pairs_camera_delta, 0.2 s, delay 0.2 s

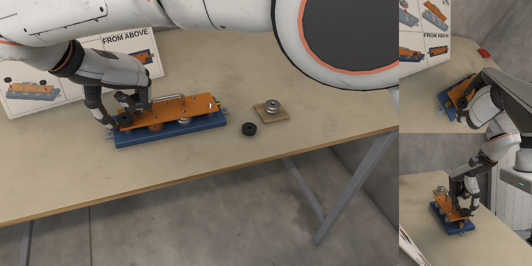R -165 -39 640, 0 70 72, 74 -49 47, 26, tips 22 34 177, 22 100 178, 9 62 105, -14 57 94, -31 55 84. Camera 507, 0 -70 -72

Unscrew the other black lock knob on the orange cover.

position x=+0 y=+0 z=+1 rotation rx=-0.5 ry=+4.5 rz=+4.7 grip=+1 thumb thumb_x=+0 thumb_y=+0 thumb_z=+0 index index_x=+0 index_y=-1 index_z=+0 middle middle_x=+0 middle_y=+0 middle_z=+0 ring ring_x=+0 ring_y=+0 ring_z=+0 little little_x=+0 little_y=+0 little_z=-1
